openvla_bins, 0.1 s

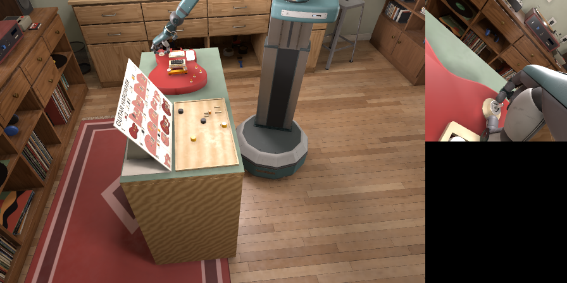R -298 -512 1649, 2 65 76, -100 -1 4, 15, tips 15 26 107, 17 67 108, 6 44 63. Base. Camera 1728, -2 -69 -72

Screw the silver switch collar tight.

128 128 128 128 128 128 18 129 130 128 129 125 128 128 128 132 128 128 128
